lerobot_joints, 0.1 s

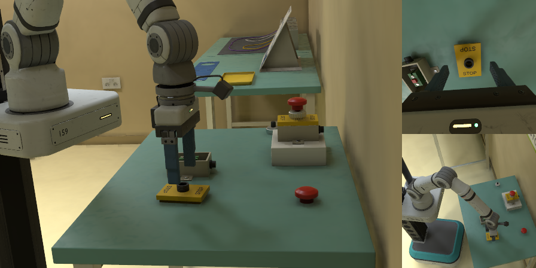R joints 18 40 100 0 40 -33, 584 -174 57, 0 0 -100, 25 -97 0, 82. Torso joints 538. Camera 1097 -953 382, -50 82 -27, 86 50 -7
{"j1.pos": 18.3, "j2.pos": 40.0, "j3.pos": 100.2, "j4.pos": -0.2, "j5.pos": 39.7, "j6.pos": -32.5, "grip.pos": 75, "t1.pos": 538.4}

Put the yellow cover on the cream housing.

{"j1.pos": 18.4, "j2.pos": 40.5, "j3.pos": 100.4, "j4.pos": -0.2, "j5.pos": 39.1, "j6.pos": -32.7, "grip.pos": 75, "t1.pos": 538.4}
